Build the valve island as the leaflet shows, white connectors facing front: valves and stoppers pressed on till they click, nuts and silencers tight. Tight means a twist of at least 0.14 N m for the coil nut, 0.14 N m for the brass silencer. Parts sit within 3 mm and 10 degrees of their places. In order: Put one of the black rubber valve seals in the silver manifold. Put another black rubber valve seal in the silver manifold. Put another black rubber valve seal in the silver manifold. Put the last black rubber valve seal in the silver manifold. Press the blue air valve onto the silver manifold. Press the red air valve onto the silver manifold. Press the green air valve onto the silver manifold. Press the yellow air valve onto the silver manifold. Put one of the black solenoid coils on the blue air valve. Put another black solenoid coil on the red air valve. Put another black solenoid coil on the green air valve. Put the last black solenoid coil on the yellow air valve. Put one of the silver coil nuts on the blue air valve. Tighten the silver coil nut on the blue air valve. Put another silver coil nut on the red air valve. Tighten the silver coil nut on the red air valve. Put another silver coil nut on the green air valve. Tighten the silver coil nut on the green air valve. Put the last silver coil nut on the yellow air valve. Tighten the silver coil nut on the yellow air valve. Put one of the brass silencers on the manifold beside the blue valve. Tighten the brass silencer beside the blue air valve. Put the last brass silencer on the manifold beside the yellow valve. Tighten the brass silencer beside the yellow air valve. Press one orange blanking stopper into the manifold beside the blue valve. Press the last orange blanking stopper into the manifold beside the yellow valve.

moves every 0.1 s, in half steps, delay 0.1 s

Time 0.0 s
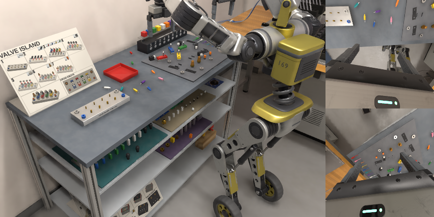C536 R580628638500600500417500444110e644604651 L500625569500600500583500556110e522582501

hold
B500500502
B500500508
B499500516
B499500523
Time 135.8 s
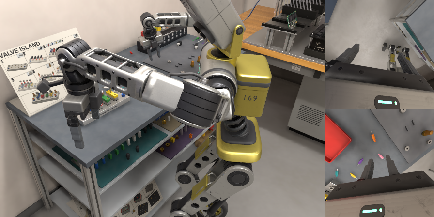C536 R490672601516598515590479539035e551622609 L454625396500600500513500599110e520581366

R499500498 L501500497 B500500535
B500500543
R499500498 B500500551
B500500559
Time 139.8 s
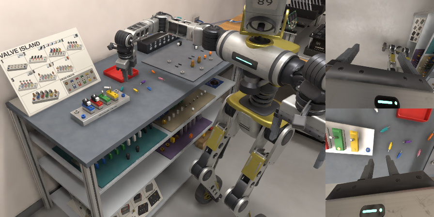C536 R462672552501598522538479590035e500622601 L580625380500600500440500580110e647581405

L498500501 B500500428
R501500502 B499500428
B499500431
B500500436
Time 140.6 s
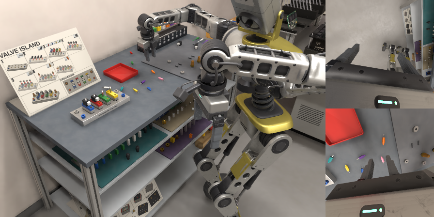C536 R487672603509598520569479569035e542622632 L529625398500600500476500597110e600581395

R499500498 L501500497 B500500492
R498500496 L501500497
hold
hold
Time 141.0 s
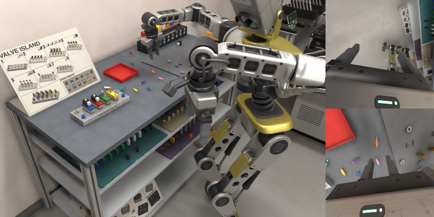C536 R490672607510598520572479566035e546622634 L525625401500600500479500598110e596581395

hold
R507500517503506501500
R515500539503514503500
R526502565505522502500
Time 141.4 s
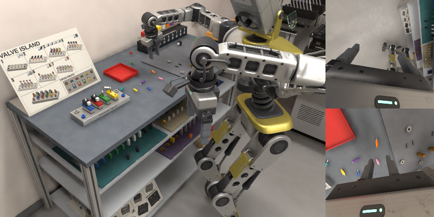C536 R491672609510597520574479564035e549622635 L525625401500600500479500598110e596581395

R533504586508530503500
R534504594511534504500
R535504596511534506500
R537504597511534506500
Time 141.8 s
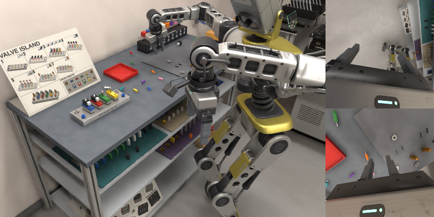C536 R497673625512597523586478547035e558622638 L525625401500600500479500598110e596581395

R539504596511534506500
R539504596509534507500
R538502599509534507500
R539502601512534508500e536502502
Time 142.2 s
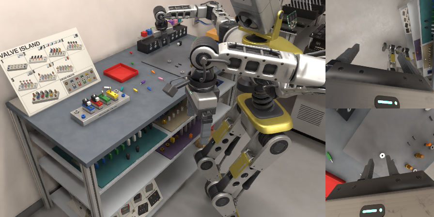C536 R506674650514595527597481517035e571620640 L525625401500600500479500598110e596581395

R539504601514534507500e529506503
R538504599512532508500
R534504599512532508500
R536504600512534508500
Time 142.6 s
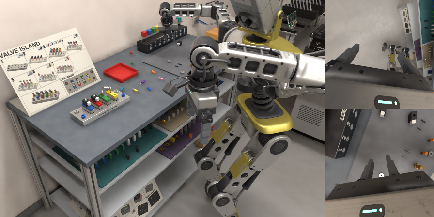C536 R515674672516593532599486491035e576621641 L525625401500600500479500598110e596581395

R537504597513532510500
R539504596515532509500
R536506593513530510500
R527516573510524509500
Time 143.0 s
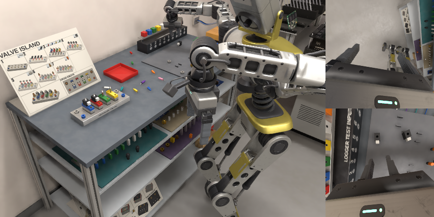C536 R522675691519592535594493468035e576620641 L525625401500600500479500598110e596581395

R519524549509516505500
R508526523505508502500
R501522506e498508501
R499512498
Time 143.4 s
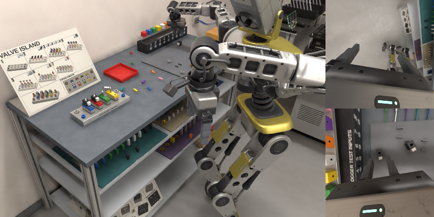C536 R526680703520590538589500455035e573621640 L525625401500600500479500598110e596581395

R499504498
hold
hold
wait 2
R502514506
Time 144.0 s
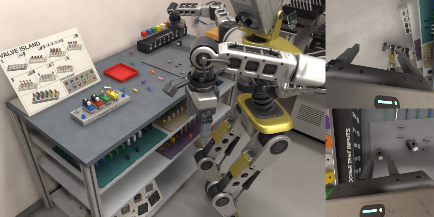C536 R526681703519590538589500455035e573622641 L525625401500600500479500598110e596581395

R506534513
R509554520
R510562524
R509550520
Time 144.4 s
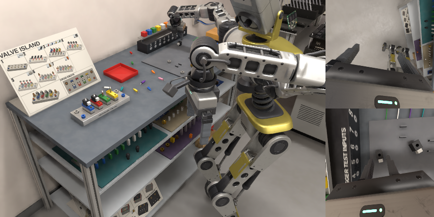C536 R528690706520590538589500455035e569623640 L525625401500600500479500598110e596581395

R506530513501502502500
R503512507
hold
hold
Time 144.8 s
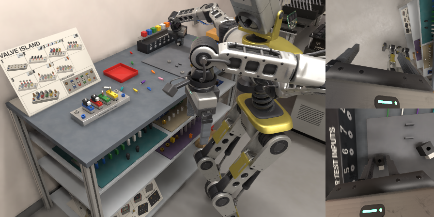C536 R529696709519590538589500454035e566623640 L525625401500600500479500598110e596581395

hold
R500500500500500500481
hold
hold
hold
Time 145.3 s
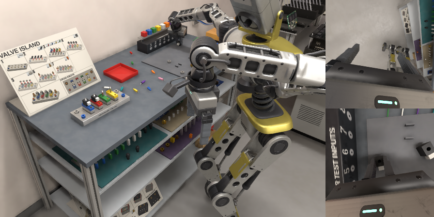C536 R529696709519590538589500454021e566623640 L525625401500600500479500598110e596581395

hold
R500500500500500500494
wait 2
R500480500
R498458496500498500500
R489438479497496499500
R477432456496492500500
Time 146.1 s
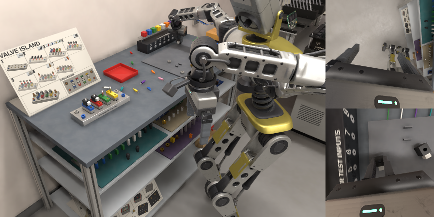C536 R529692709519590538589500455021e569622640 L525625401500600500479500598110e596581395

R461452430496486502500e538498503
R451478410496480500500e526504500
R445490402496478500500
R446492399496480500500
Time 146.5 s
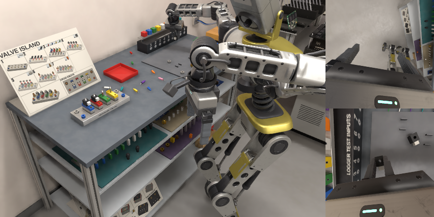C536 R520681692514592538594499466021e577622641 L525625401500600500479500598110e596581395

R444492400494480501500
R442492401494478501500
R442490401496478500500
R444490400496480500500
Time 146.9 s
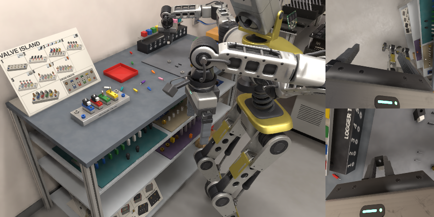C536 R508679670508593537598499482021e574621640 L525625401500600500479500598110e596581395

R442492401496480502500
R442494401496478502500
R442494401496478502500
R444492400498480501500
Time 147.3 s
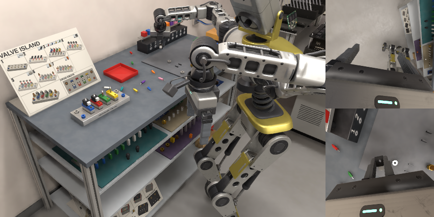C536 R497677650502593535600499496021e567621640 L525625401500600500479500598110e596581395

R445490402498478501500
R444490404498478501500
R444492404498480501500
R443494403500478500500e427498473 Le500498500
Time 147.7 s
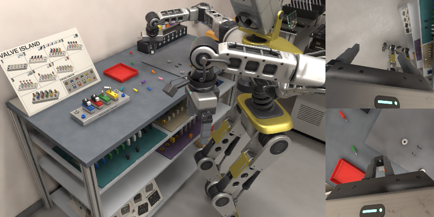C536 R485675628496594534599500513021e553623637 L525625401500600500479500598110e596581395

R444496400501478502500e425494467
R442492401499480503500
R445494402501480502500
R445494402501478502500
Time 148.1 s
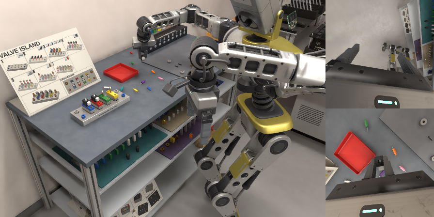C536 R471673604489594533595501530021e533623627 L525625401500600500479500598110e596581395

R445492402501478502500
R446490404501478502500
R444490404502478504500
R444490404502478504500e441492429
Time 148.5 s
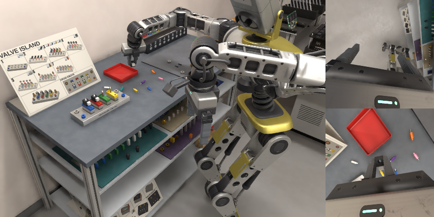C536 R459672582483593532589501546021e518623613 L525625401500600500479500598110e596581395

R442490405503480503500e445488423 Le500498500
R442488405503480503500
R444490404503478503500
R447490403503478503500
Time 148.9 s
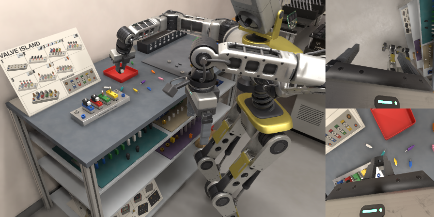C536 R448670563477592531582501558021e509621599 L525625401500600500479500598110e596581395

R449490402503478503500
R449492402503480503500
R456502419503482503500
R467514443503486503500
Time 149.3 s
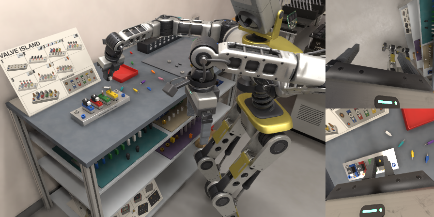C536 R435668539471591529570500571021e502620572 L525625401500600500479500598110e596581395

R481522471
R492524492
R499516503
R501506502
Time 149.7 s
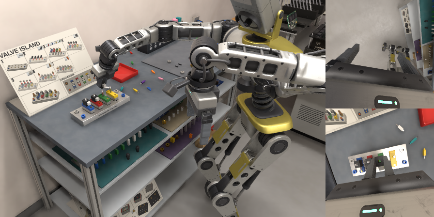C536 R432672533468590529567500574021e501622567 L525625401500600500479500598110e596581395

hold
R500500500
R500502500
R500512500
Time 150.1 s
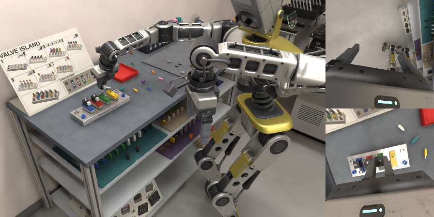C536 R432673533468590529567500574021e501622567 L525625401500600500479500598110e596581395

R499522498
R497524499
R497518499
hold
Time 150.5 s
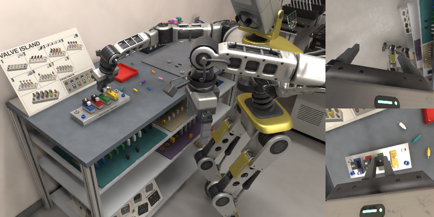C536 R432677533469590529567500574021e501625566 L525625401500600500479500598110e596581395

R500502500499500503500
hold
R500500500500500500500
hold
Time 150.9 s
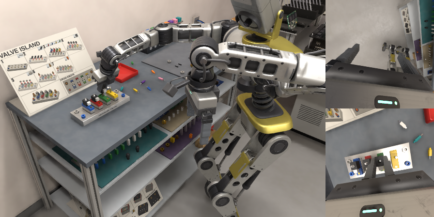C536 R432678533468590528567501574021e501625567 L525625401500600500479500598110e596581395

hold
R500514500
R500528500
R499536498
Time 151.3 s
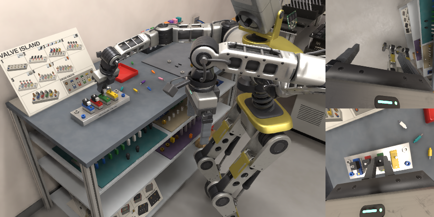C536 R432678533467590529567501574021e501625567 L526625401500600500479500598110e596581395

R499546498
R499522498
hold
hold
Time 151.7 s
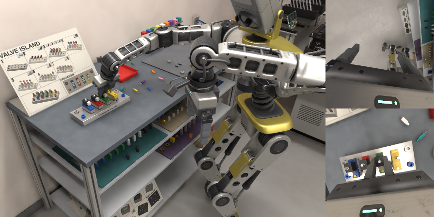C536 R432684533468590529567500574021e502628566 L525625401500600500479500598110e596581395

hold
R499500498500500500515
R499500498500500500508
hold
hold
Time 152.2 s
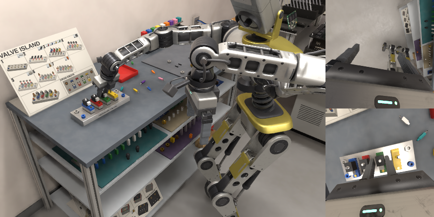C536 R432684533468590529567500574029e502628566 L525625401500600500479500598110e596581395

hold
hold
R501480502
R503456503
R510432509498502501500
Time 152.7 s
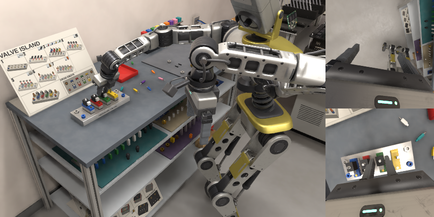C536 R432681533468590529567500574029e502627566 L525625401500600500479500598110e596581395

R519422520497504499506
R537446550495508498500
R556482574491512499500
R566500587491512499500
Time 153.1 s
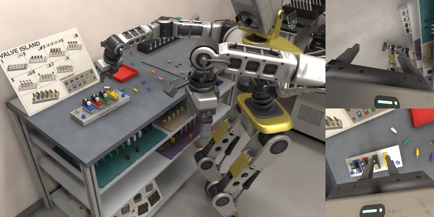C536 R440668543469591527571503570035e503621583 L525625401500600500479500598110e596581395

R568506588492514497500
R570506587492514497500
R570506587492514497500
R569508590492514497500
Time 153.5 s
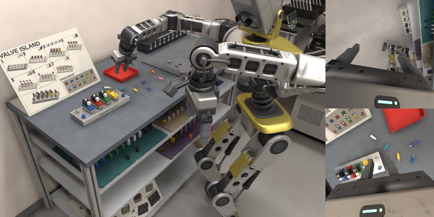C536 R455669563473593524578507562035e513622606 L525625401500600500479500598110e596581395

R567508589489514496500
R566508592489514496500
R566510593492514497500
R567508591494514496500
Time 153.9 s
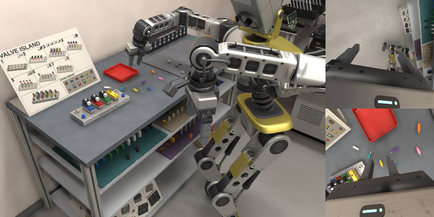C536 R469670583476595520584510553035e530623625 L525625401500600500479500598110e596581395

R568506588494514496500
R568506586492514497500
R568504586492514497500
R568504586494514496500
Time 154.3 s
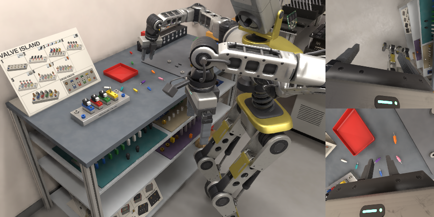C536 R482671600480596517589511545035e546622634 L525625401500600500479500598110e596581395

R569506586494516496500e599496523
R569506586492516497500e599502516
R567504584492514497500e597500508
R567502584494514496500e590502503
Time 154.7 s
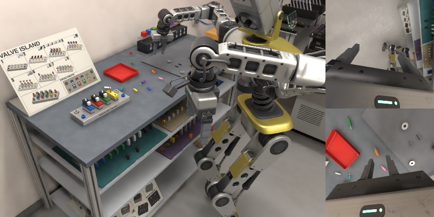C536 R497672619484598514594511534035e569622640 L525625401500600500479500598110e596581395

R569502586494514496500
R568504586494514496500
R568506586494514496500
R569506586494514496500
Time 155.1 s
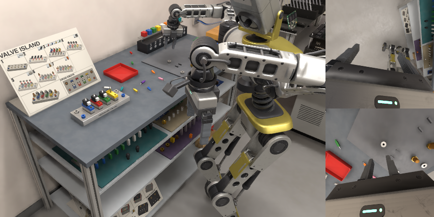C536 R514673641488599510597509522035e592621639 L525625401500600500479500598110e596581395

R572504587496514495500e553504486
R570504587496514495500
R568504586494516496500
R568506586496516495500
